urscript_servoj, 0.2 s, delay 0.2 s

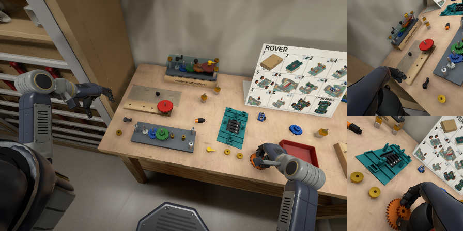R joints -28 -11 44 107 17 -64 -16, 410 -288 24, 0 0 -100, 100 0 0, 27, tips 14 26 124, 24 68 125, 6 68 125, -10 43 56, -21 42 50. L joints 79 37 -51 98 57 -90 -36, 439 387 163, 0 0 -100, -90 43 0, 90, tips 15 6 124, 24 -99 125, 7 -99 125, -10 -40 66, -21 -39 59. Torso joints 655. Base. Head 12 55. Camera 103 16 685, 56 12 -82, 21 -98 0
servoj([-0.4837, -0.1895, 0.7712, 1.8724, 0.2994, -1.1089, -0.2795]) # right
rq_move(182) # right
set_thumb([0.014, 0.026, 0.124]) # right
set_index([0.024, 0.068, 0.125]) # right
set_middle([0.006, 0.068, 0.125]) # right
set_ring([-0.010, 0.043, 0.056]) # right
set_little([-0.021, 0.042, 0.050]) # right
servoj([1.3850, 0.6508, -0.8864, 1.7143, 0.9885, -1.5779, -0.6341]) # left
rq_move(16) # left
set_thumb([0.015, 0.006, 0.124]) # left
set_index([0.024, -0.099, 0.125]) # left
set_middle([0.007, -0.099, 0.125]) # left
set_ring([-0.010, -0.040, 0.066]) # left
set_little([-0.021, -0.039, 0.059]) # left
set_torso([0.655])
set_base([0.000, 0.000, 0.0000])
set_head([0.2095, 0.9608])

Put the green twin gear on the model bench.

rq_move(151) # right
set_thumb([0.014, 0.020, 0.124]) # right
set_index([0.024, 0.074, 0.125]) # right
set_middle([0.006, 0.074, 0.125]) # right
set_ring([-0.010, 0.042, 0.062]) # right
set_little([-0.022, 0.040, 0.056]) # right
set_thumb([0.015, 0.005, 0.124]) # left
set_index([0.024, -0.100, 0.125]) # left
set_middle([0.007, -0.100, 0.125]) # left
set_little([-0.022, -0.039, 0.059]) # left
set_head([0.2079, 0.9593])
